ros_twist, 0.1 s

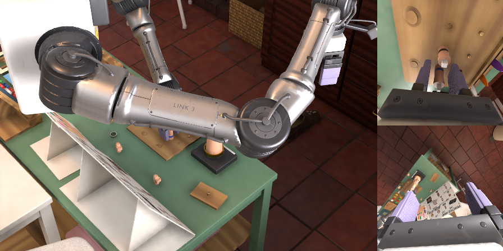R 590 -122 560, 0 0 -100, 0 -100 0, 94. L 265 251 33, 0 0 -100, 82 57 0, 36. Camera 157 -1083 1350, 9 71 -69, 99 -14 -2

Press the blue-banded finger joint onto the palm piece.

right_twist: {linear: {x: 0.000, y: 0.000, z: 0.000}, angular: {x: 0.00, y: 0.00, z: 0.00}}
right_gripper: {position: 0.094}
left_twist: {linear: {x: 0.000, y: 0.000, z: 0.000}, angular: {x: 0.00, y: 0.00, z: 0.00}}
left_gripper: {position: 0.036}
